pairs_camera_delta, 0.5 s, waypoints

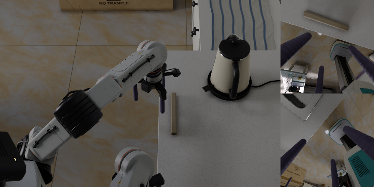R -3 337 1390, 5 62 78, -4 78 -62, 116. L 50 18 1748, 5 62 78, 47 68 -56, 116. Camera 2427, -5 -62 -78

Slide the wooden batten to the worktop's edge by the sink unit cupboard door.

done
